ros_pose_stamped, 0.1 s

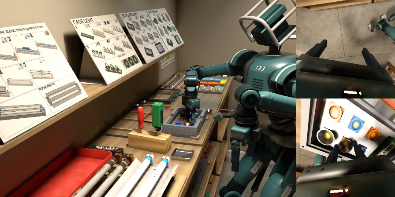R 366 -172 64, 1 0 -100, 19 -98 0, 45. L 405 517 183, -1 0 -100, -75 -66 0, 110. Base. Camera 854 1396 675, -16 -94 -29, -98 18 -2
right_pose: {position: {x: 0.3655, y: -0.1724, z: 0.0638}, orientation: {x: 0.996, y: 0.094, z: 0.005, w: 0.001}}
right_gripper: {position: 0.0446}
left_pose: {position: {x: 0.4055, y: 0.5171, z: 0.1826}, orientation: {x: 0.911, y: -0.412, z: -0.003, w: 0.000}}
left_gripper: {position: 0.1100}
base: {forward: 0.0000, left: 0.0000, turn_left: 0.000}

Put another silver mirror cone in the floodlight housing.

right_pose: {position: {x: 0.3656, y: -0.1724, z: 0.0638}, orientation: {x: 0.996, y: 0.094, z: 0.005, w: 0.001}}
right_gripper: {position: 0.0586}
left_pose: {position: {x: 0.4056, y: 0.5170, z: 0.1827}, orientation: {x: 0.911, y: -0.412, z: -0.003, w: 0.000}}
base: {forward: -0.0001, left: 0.0000, turn_left: 0.000}
